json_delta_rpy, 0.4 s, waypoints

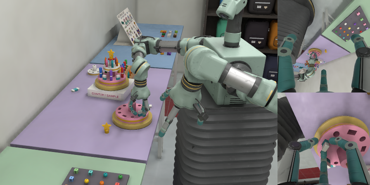R 386 -140 75, -1 -2 -100, 54 -84 1, 33, tips 0 -25 147, 21 12 147, -22 13 147. L 323 380 341, 17 -39 -91, 61 76 -22, 142, tips 0 82 147, 71 -41 147, -71 -41 147. Base. Camera 508 1228 831, -7 -90 -43, -100 8 1

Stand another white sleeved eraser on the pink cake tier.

{"right": {"position": {"x": 0.1, "y": -0.6, "z": 88.0}, "grip": 0.24, "thumb": {"thumb_x": 0.0, "thumb_y": -0.4, "thumb_z": 0.1}, "index": {"index_x": 0.6, "index_y": 0.5, "index_z": 0.2}, "middle": {"middle_x": 0.0, "middle_y": -0.1, "middle_z": 0.7}}, "left": {"position": {"x": 0.0, "y": -0.1, "z": 0.0}}, "base": {"forward": -0.1, "left": 0.0, "turn_left": 0.0}}
